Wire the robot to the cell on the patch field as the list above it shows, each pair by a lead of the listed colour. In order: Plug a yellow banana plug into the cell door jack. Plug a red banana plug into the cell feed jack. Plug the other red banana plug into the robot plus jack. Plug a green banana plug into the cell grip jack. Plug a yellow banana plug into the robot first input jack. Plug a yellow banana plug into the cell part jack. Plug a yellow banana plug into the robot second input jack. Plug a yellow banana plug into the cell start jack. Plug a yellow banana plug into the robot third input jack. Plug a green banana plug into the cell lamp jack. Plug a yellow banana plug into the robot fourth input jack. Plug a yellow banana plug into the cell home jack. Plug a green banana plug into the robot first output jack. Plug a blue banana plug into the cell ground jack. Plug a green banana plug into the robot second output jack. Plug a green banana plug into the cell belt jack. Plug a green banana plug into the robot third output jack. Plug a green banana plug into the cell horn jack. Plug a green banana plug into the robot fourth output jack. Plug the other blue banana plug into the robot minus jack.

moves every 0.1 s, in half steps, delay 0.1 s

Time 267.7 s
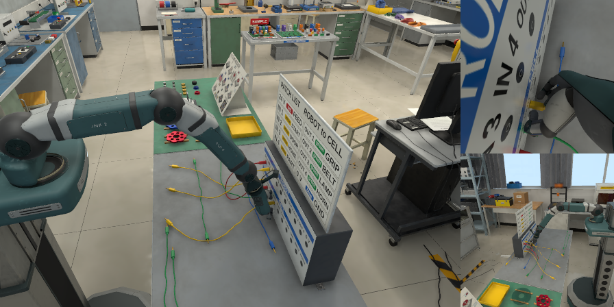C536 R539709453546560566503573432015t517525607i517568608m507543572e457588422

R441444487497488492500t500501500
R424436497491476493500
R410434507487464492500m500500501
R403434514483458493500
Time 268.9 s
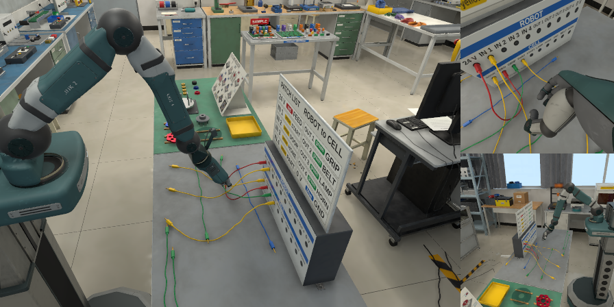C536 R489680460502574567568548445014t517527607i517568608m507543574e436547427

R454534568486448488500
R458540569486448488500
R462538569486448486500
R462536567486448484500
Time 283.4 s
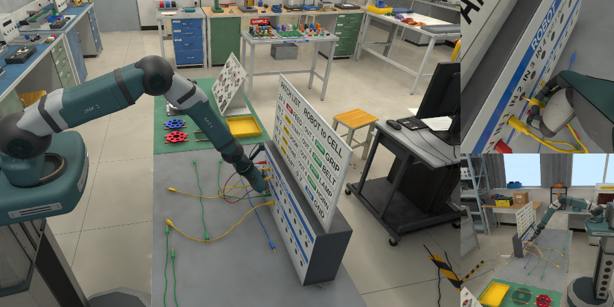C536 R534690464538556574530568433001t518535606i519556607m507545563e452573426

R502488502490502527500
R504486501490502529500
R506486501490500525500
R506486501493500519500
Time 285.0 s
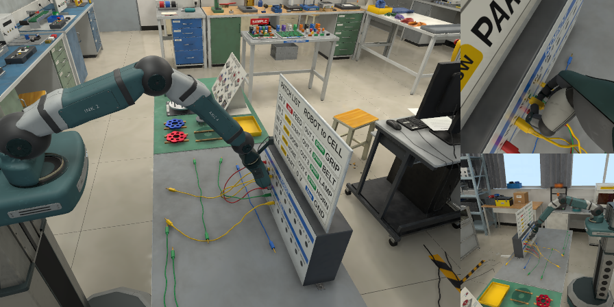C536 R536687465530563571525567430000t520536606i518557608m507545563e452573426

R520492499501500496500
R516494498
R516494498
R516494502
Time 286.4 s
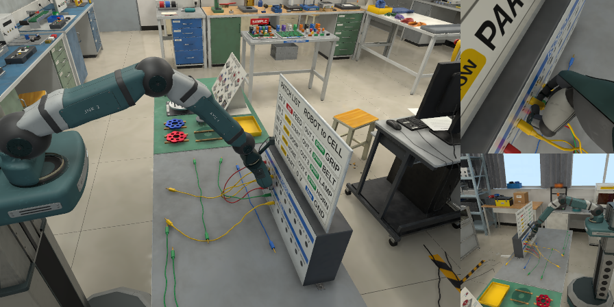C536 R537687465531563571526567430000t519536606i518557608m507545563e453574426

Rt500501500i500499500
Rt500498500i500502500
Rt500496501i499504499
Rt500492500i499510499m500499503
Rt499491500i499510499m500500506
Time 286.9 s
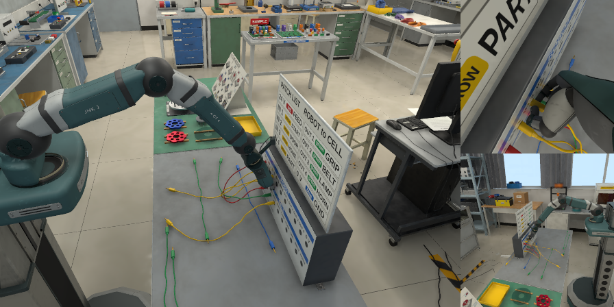C536 R539686464532562571526567430005t518532607i518560608m507545563e453574426

R498500502i499506499m500500506
Rt499499500i500502500m499500506
R490490497500500498500m499499505
R473476488501500494500m500499504
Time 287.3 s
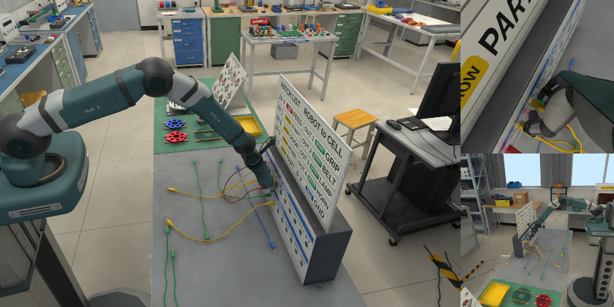C536 R538686464532562571526567430016t517525607i517568608m506544570e452573426

R452462483499494492500m500500503
R432454482495486491500
R415452487491474493500
R400456493485464492500
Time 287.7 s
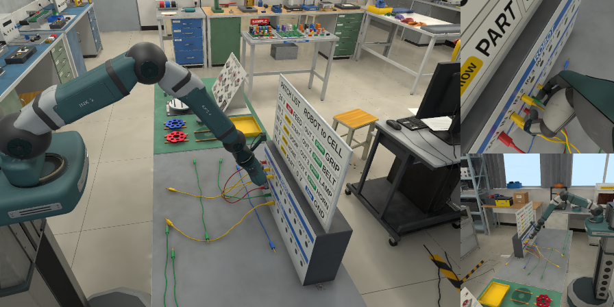C536 R527679461530562573534564431015t517526607i517568608m506544574e446558424

R389460496481456491500
R385466495479454491500
R389476498479452491500i500499500
R392488504477448491500
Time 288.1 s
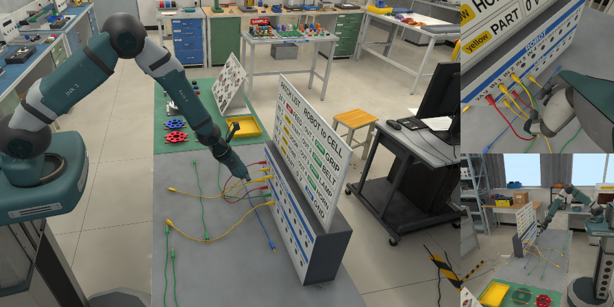C536 R505671459514570570558552437015t517526607i517568608m506544574e436544422

R403506512477446489500
R418524518477446489500
R431544526480448487500
R441556530480448485500
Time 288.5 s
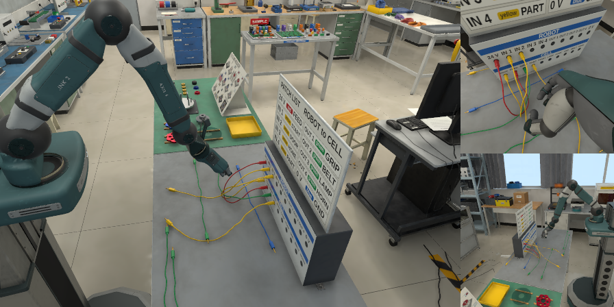C536 R486674461495580560582537457014t517526607i517567608m506544574e433542425

R443562530480448485500
R446562526480448483500
R444562524480448483500
R444562524482448483500
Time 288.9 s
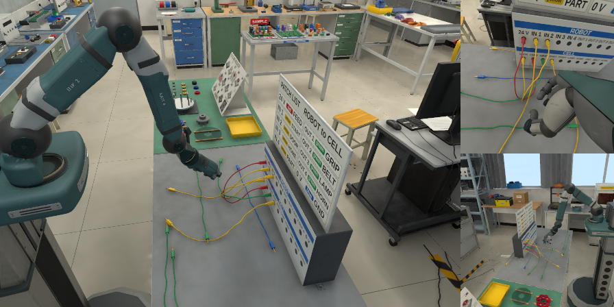C536 R474687465485588544596523486014t517526607i517567608m506544574e436551433

R444562524482450483500
R446562522483450481500
R446560524483448481500
R446558526483448481500
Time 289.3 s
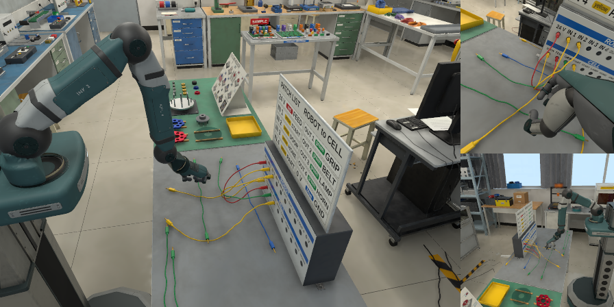C536 R464699469484595526597511520014t517526607i517567608m506544574e438561442

R446558526483448479500
R448560527485448480500
R452556525486454482500
R460544522488462486500
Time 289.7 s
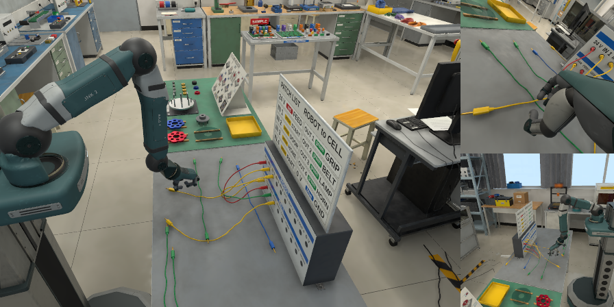C536 R453712473492599509585502553014t517526607i517567608m506544574e436573452

R474528514493476491500
R489512508499488496500
hold
R498498500500500500500
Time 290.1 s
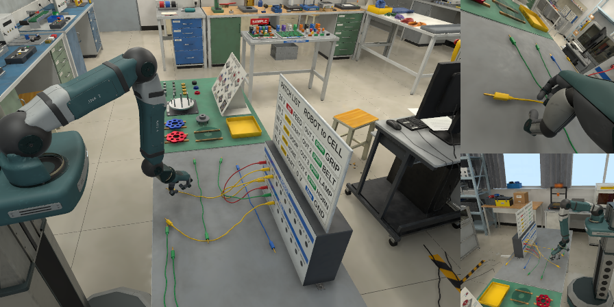C536 R449717476497600504576500565014t517526607i517567608m506544574e435577455

hold
R491504507500496500500t500501499i500498499
R476514523498486498500t500504499i500496499m500500497
R465522531497478495500t500501499i500499499m500499500
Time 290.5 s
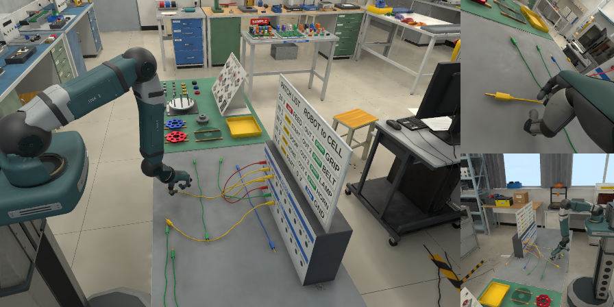C536 R448717476497600504575500567013t517527606i517567607m506544574e433578457

R463526535495478495500t501500500i500500501m500500501
R467526532496482497500t500499501i500501501
R476524525498488498500
R481524519500492498500
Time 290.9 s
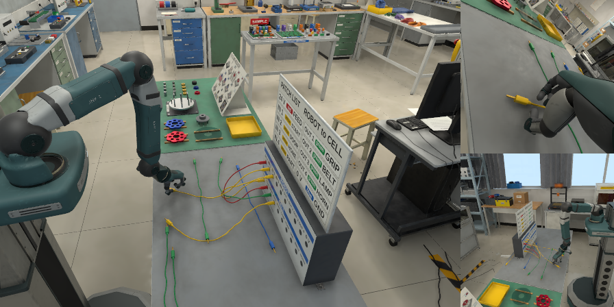C536 R441722483499600501564500577012t517528606i517566608m506543574e429583462

R484522516500494500500
R486516510500496500500
hold
R498502502
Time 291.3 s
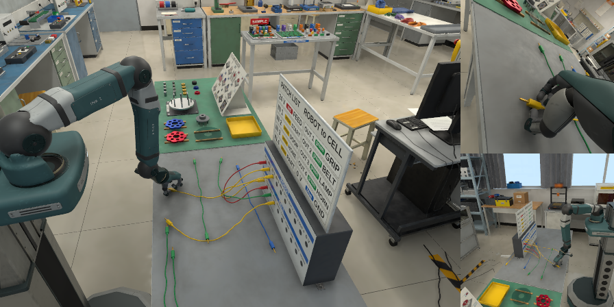C536 R439727485499600500561500579012t517528607i518566608m506544574e427586464

hold
hold
Rt500505500i500495500
hold
R498498500i500495500
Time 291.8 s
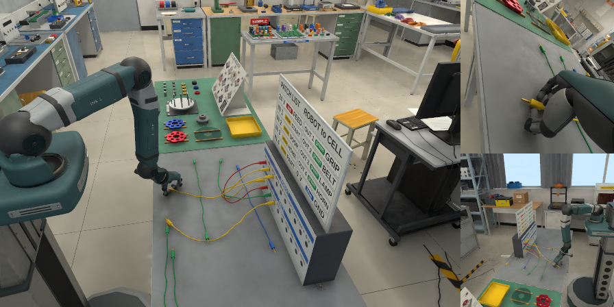C536 R438727485499600501561500579009t517530607i518564608m506544574e427586464

hold
hold
Rt500498499i500499499
Rt501500498i501496498m500500499
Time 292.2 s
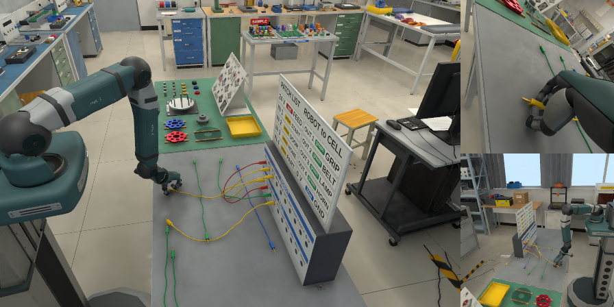C536 R438726485499600501561500579005t517533607i518561608m506544574e427586465

Rt500502500i500499500m500500499
Rt500502499i500498499
R500502500t500504498i500496498m500500497
R502502498504506503500t501504497i501494497
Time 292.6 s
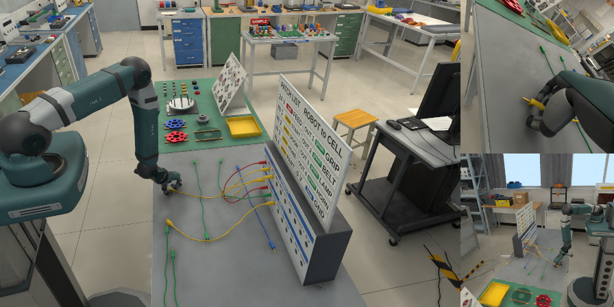C536 R438726485499600501561500579003t518533606i518559607m506544573e427586465

R504502499509520509500t501503499i501496498m500500497
R506502499518534517500i501496499m500500497
R508504499523544522500t499502500i500497499m500500497
R508504499529548522500t499501500i500498500m500500497
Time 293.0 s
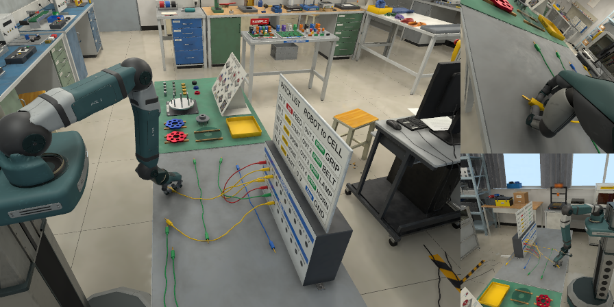C536 R439727486492599510573499568002t519534605i519558607m506544569e429588464

R508504499533550523500i500499500m500500497
R508504499538548520500t499500500m500500499
R510504499540546518500m500500501
R510504499544544517500m500500503
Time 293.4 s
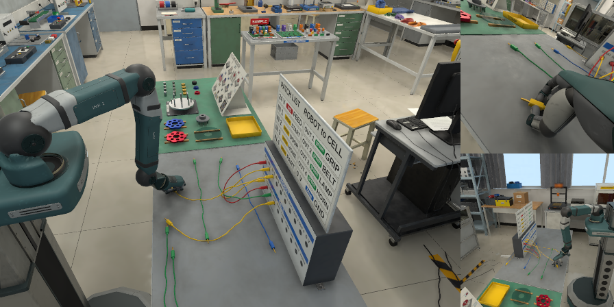C536 R440727487485592537592499539002t518534606i518558608m506544567e431594463

R510506499547540513500t500499501m500500503
R508506499543532510500i500499500m500500503
R508506499533522507500i499500500m500500503
R506504501522514503500
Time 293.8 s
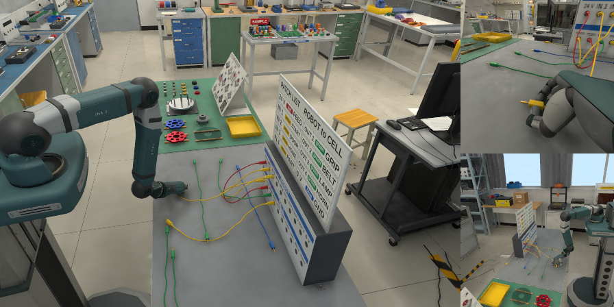C536 R442727488490575565599500514003t518533606i519558607m506543570e432604462

Rm500500502
hold
Rm500500502
Ri500499500
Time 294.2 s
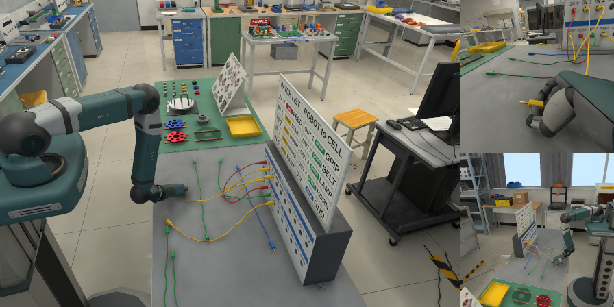C536 R442726488493571570599500510003t518533606i518558607m506543571e432606462

Rt500503499i501497499
Rt500507497i501494498m500501499
R500504500t501511495i502491495m500500497
Rt501511495i502490495m500500497
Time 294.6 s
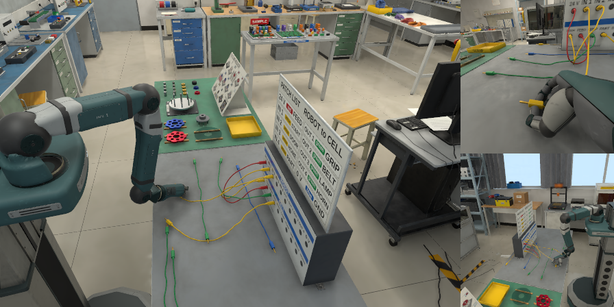C536 R443727488493571570599500510002t518534606i519557607m507543571e432606462

R500502500m500500497
Rm500500497
R500500500t500511495m500500497
R500498502m500500497
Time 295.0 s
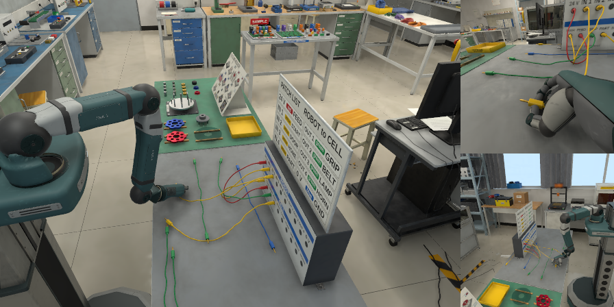C536 R443727488493571570599500510001t519534606i520557608m507543567e432606462

R500488502504502503500
R500472500507506505500
R500456500511508508500t500511494i500489494m500501498
R500446500513510510500
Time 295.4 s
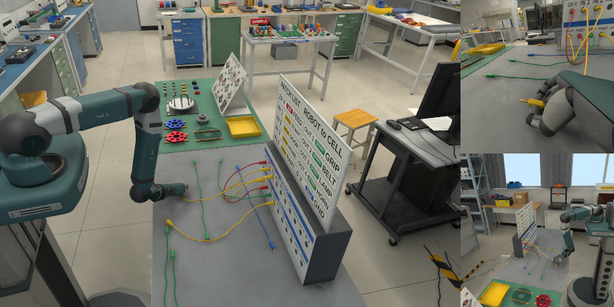C536 R443723488493568573600502508001t519535607i520557608m507543565e432602462

R500446500513510510500
R500456500511508508500
R500472500507506505500
R498488500504502503500
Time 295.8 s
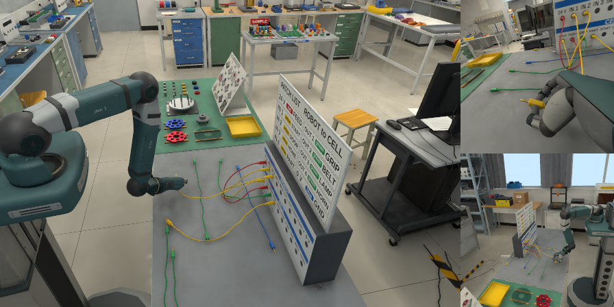C536 R443713488494562578600508502001t518535607i518557608m507544563e432595462

R500496500502500500500
R500500500
hold
R504494488501506504500
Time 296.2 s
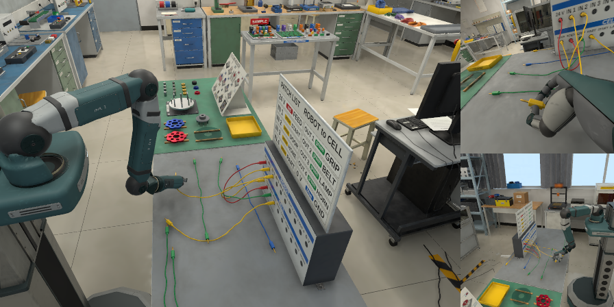C536 R443712488494561579600508501001t518535607i518557608m507544563e432595462

R509480467506516511500
R518466446509526520500
R524456433512536526500
R529450425516540529500
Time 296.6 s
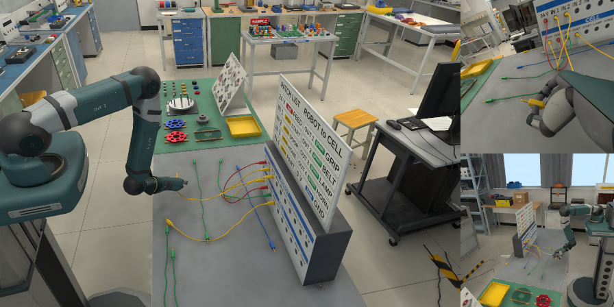C536 R446706479500556583597521486001t518535607i518557608m507544563e436589457

R529446423516544529500
R535448424516544529500
R541454425516546527500
R555460427517548525500
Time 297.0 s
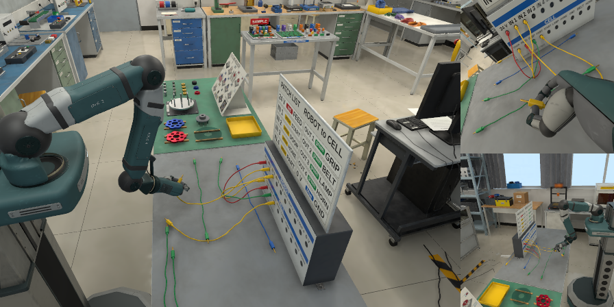C536 R453695464516547587582542461001t518535607i518557608m507544563e443577446

R573466430515548522500
R590474436513546520500
R603482442510542518500
R611492450506536513500
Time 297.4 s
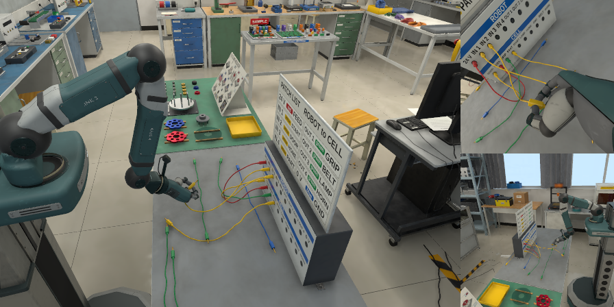C536 R471689452537543583559558444001t518535607i518557608m507544563e447566432

R618500453504532511500
R620506455504530511500
R622508455504528511500
R617510459504526511500
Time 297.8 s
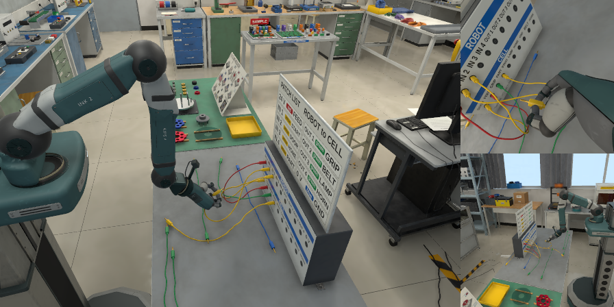C536 R495690443550543575542564436001t518535606i518557608m507544563e450563422

R615512460504524511500
R604518469505518509500
R594528477503514507500
R583542488501508504500
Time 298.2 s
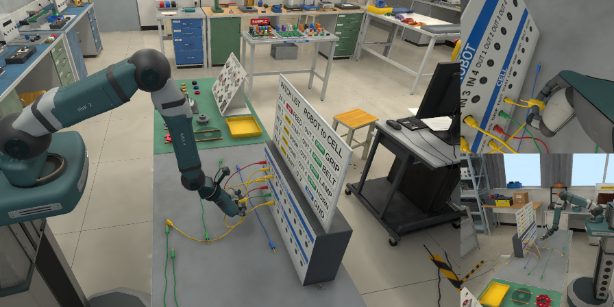C536 R517694438557544569529569433001t518535606i518557608m507544563e453568416

R573550497500504502500t499511494m500501500
R562554503
R554554506500500502500
R544548506
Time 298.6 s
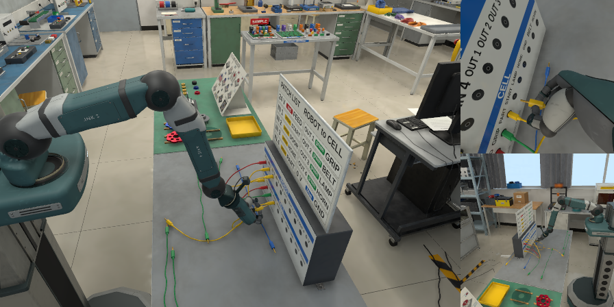C536 R530705439558545568526569433001t517535606i518557608m507545563e458582416

R532536505
R520524503
R512514502
R506506501
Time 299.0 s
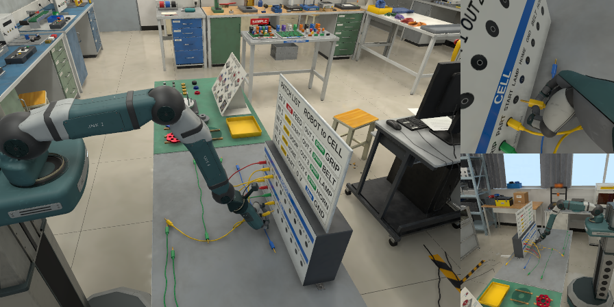C536 R535710440558545568526569433001t517535606i518557608m507545563e459589416

hold
hold
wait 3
R504500503502504502500
R507498507506506503500t501513493i503486491
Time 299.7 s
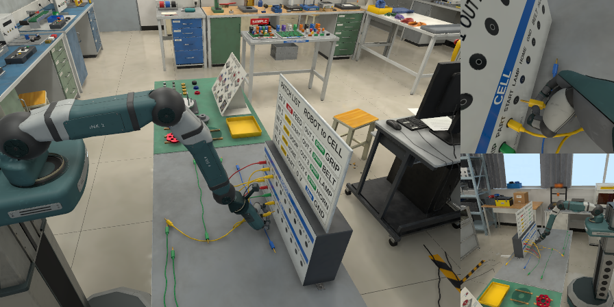C536 R536711440558545568526569433001t517535606i518557608m507545563e459590416

R509498509506506503500
R509500507t501514492i503485490
R507504505
R505506505
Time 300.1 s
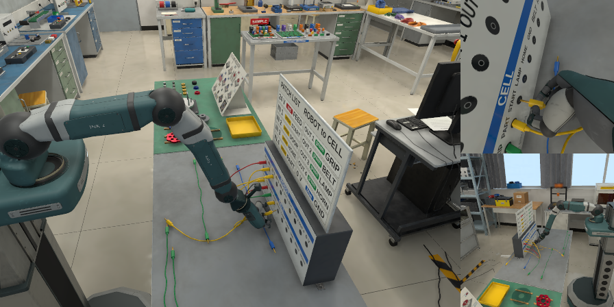C536 R537711441559544568522572434001t517535606i519557608m507545563e459591417

R505506505
R506506503
R506506503
R506504501500500502500
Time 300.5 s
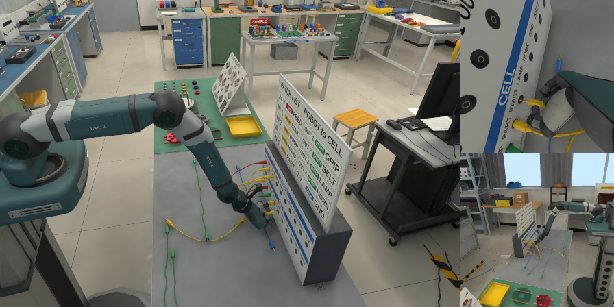C536 R539712442559544568523572434001t518535606i519557608m507545563e459592417

R506498501499502510500
R504492501495502521500
R502488500494500527500
R502486498492500529500
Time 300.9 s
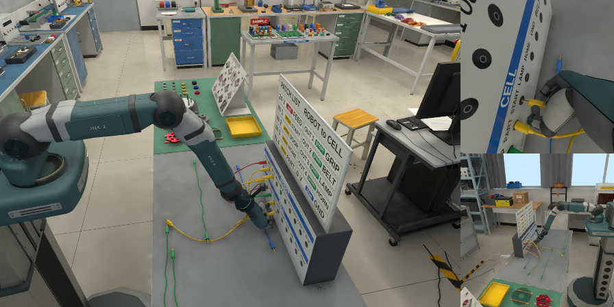C536 R539712442555551567515572433001t517535606i519557608m507545563e459590417

R504486499494500525500
R504488501495500521500
R504492501
hold
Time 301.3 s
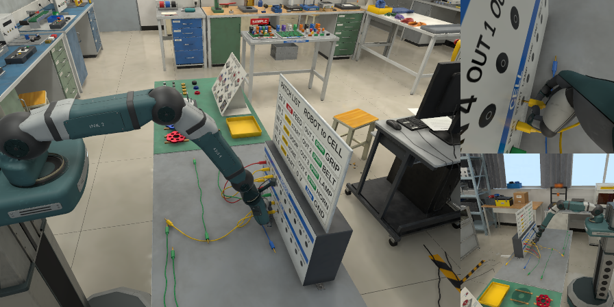C536 R539710442545562564503571430001t517535606i519557608m507545563e459589417

hold
R506496503t501515492i502484489
R512496504t502516491i503483488
R516494504500500498500
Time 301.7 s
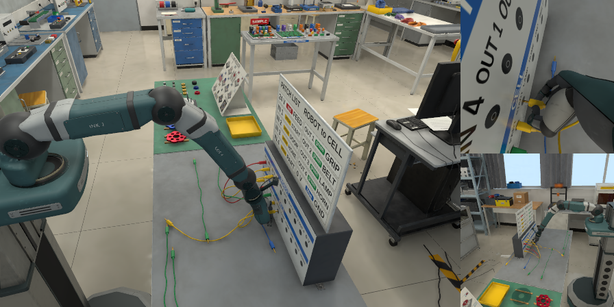C536 R539710442545562564502571430001t517535606i520557608m507545563e459589417

R519492505
R518494505
R519492505
R520492503
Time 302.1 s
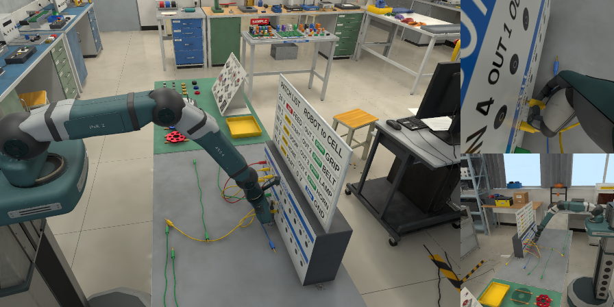C536 R541710443545562564502571430001t517535606i518558608m507545563e459591417

R520492501
R518494501
R518494503
R516494504
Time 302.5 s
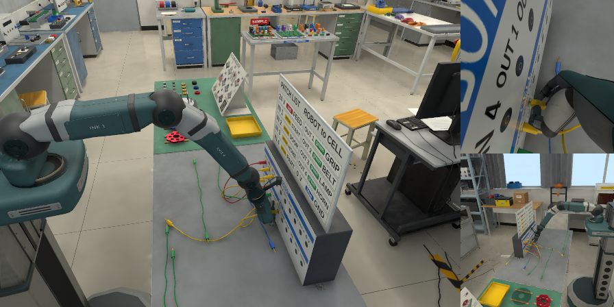C536 R542710443545562564502571430001t515536606i518558609m507545563e459592417

R513494506
R512494504
hold
R506494501
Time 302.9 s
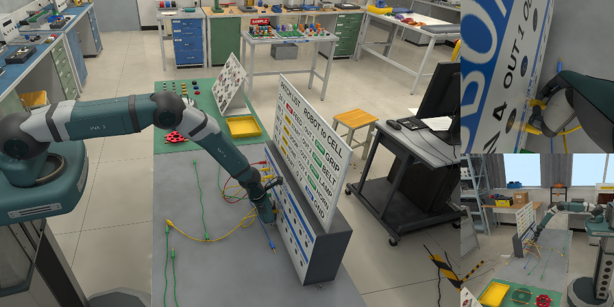C536 R543710443545562564502571430001t515536605i518558609m507545563e459592417

R500496498
hold
hold
R500496500
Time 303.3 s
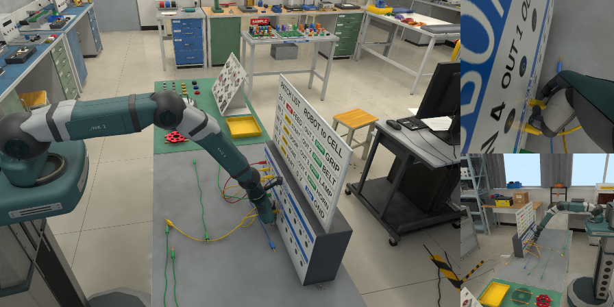C536 R543710443545562564503571430001t516536606i518558609m507545563e459592417

hold
Rt503511495i503485491
Rt501504498i501495497
Rt500499500i500501500
Rt499496502i499503500
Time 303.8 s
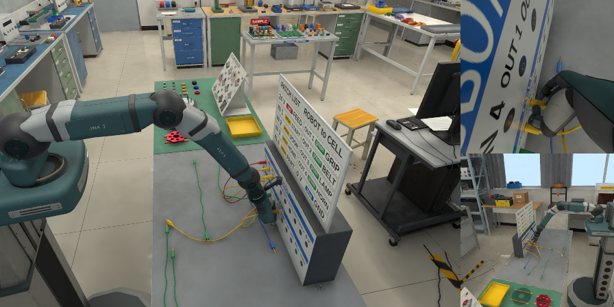C536 R543710443546562564503571430001t516536606i518559609m507545563e459591417

Rt499494502i499505500
Rt500491500i499509499m500499505
Rt501494499i499509498m500500506
Ri500505499m500500506
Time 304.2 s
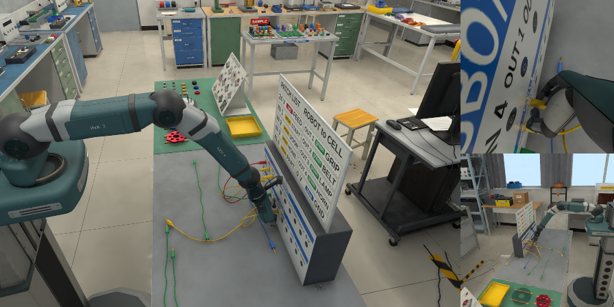C536 R543709443546562564503571430013t516528606i517568608m507544567e459591417

Rt501499500i500500499m500500506
Rt501499500i500498500
R496498497m500499504
R485486492501500496500
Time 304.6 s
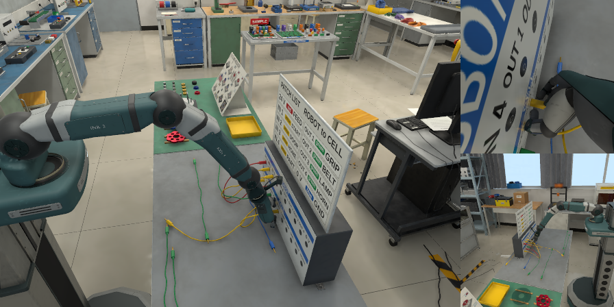C536 R543709443545562564503571430014t517527606i517568608m507544573e459591417

R470468485501500492500
R451450487497490490500
R438438493492478489500
R433436502485464490500
